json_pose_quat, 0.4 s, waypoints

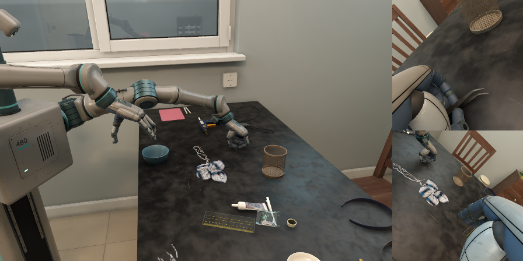R 416 119 223, 0 0 -100, 82 58 0, 93, tips 15 -10 122, 21 103 119, 4 105 123, -13 105 119, -28 101 98. L 629 563 -5, 0 -11 -99, -100 -8 0, 0, tips 18 -38 103, 19 -56 103, 7 -33 79, -8 -29 72, -16 -30 62. Camera 890 -504 596, -36 83 -42, 92 39 -2
{"right": {"position": [0.416, 0.119, 0.223], "rotation": [0.000, 0.460, 0.888, 0.000], "gripper": 0.093, "thumb": [0.015, -0.010, 0.122], "index": [0.021, 0.103, 0.119], "middle": [0.004, 0.105, 0.123], "ring": [-0.013, 0.105, 0.119], "little": [-0.028, 0.101, 0.098]}, "left": {"position": [0.629, 0.563, -0.005], "rotation": [0.037, 0.734, -0.677, 0.037], "gripper": 0.000, "thumb": [0.018, -0.038, 0.103], "index": [0.019, -0.056, 0.103], "middle": [0.007, -0.033, 0.079], "ring": [-0.008, -0.029, 0.072], "little": [-0.016, -0.030, 0.062]}}

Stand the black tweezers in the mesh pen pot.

{"right": {"position": [0.416, 0.120, 0.223]}, "left": {"position": [0.630, 0.562, 0.012], "thumb": [0.018, -0.044, 0.101], "index": [0.020, -0.050, 0.100], "middle": [0.007, -0.032, 0.073], "ring": [-0.008, -0.027, 0.066], "little": [-0.016, -0.031, 0.058]}}
